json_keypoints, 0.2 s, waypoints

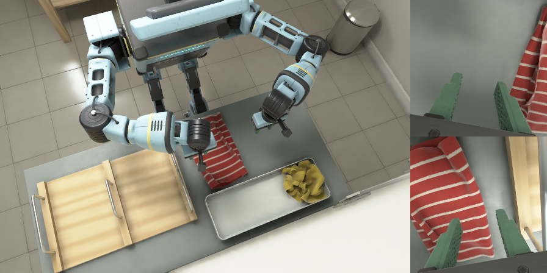R 524 -69 143, -1 0 -100, 0 -100 0, 44. L 509 200 129, 1 0 -100, 0 -100 0, 42. Base. Camera 828 -200 1205, -32 16 -94, 35 93 4
{"right": {"points": [524.8, -68.8, 263.5, 524.0, -36.7, 143.5, 523.9, -100.5, 143.4]}, "left": {"points": [508.1, 200.1, 248.9, 509.1, 168.8, 129.0, 509.2, 230.7, 128.8]}, "base": [0.0, 0.0, 0.000]}

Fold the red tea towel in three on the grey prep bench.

{"right": {"points": [535.2, -72.7, 266.0, 537.1, -40.9, 146.0, 537.0, -104.8, 146.1]}, "left": {"points": [499.7, 200.9, 250.4, 500.1, 170.2, 130.3, 500.2, 232.0, 130.4]}, "base": [0.0, 0.1, 0.000]}
